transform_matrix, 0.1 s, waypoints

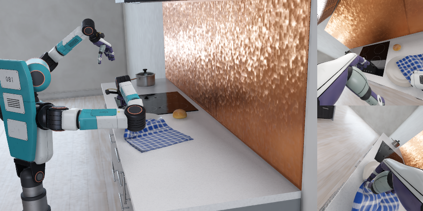R 516 -168 1028, 0 0 -100, 71 71 0, 0, tips 16 42 124, 17 56 121, 6 34 73, -8 28 65, -17 31 56. L 561 -53 1314, 0 0 -100, -100 0 0, 93, tips 15 10 122, 21 -103 119, 4 -105 123, -13 -106 119, -28 -102 98. Camera -1072 -1525 1615, 79 55 -26, 56 -83 -5
right matrix: -0.707 0.708 0.000 0.516 0.708 0.707 0.000 -0.168 0.001 0.000 -1.000 1.028; gripper: 0.000; thumb: 0.016 0.042 0.124; index: 0.017 0.056 0.121; middle: 0.006 0.034 0.073; ring: -0.008 0.028 0.065; little: -0.017 0.031 0.056
left matrix: 0.002 -1.000 -0.001 0.561 -1.000 -0.002 0.000 -0.053 0.000 0.001 -1.000 1.314; gripper: 0.093; thumb: 0.015 0.010 0.122; index: 0.021 -0.103 0.119; middle: 0.004 -0.105 0.123; ring: -0.013 -0.106 0.119; little: -0.028 -0.102 0.098

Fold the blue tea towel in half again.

right matrix: -0.662 0.749 -0.001 0.508 0.749 0.662 0.001 -0.175 0.001 0.000 -1.000 1.037; thumb: 0.016 0.058 0.117; index: 0.019 0.044 0.117; middle: 0.007 0.033 0.070; ring: -0.008 0.028 0.064; little: -0.016 0.031 0.058
left matrix: 0.000 -1.000 0.000 0.560 -1.000 0.000 0.000 -0.054 0.000 0.000 -1.000 1.314
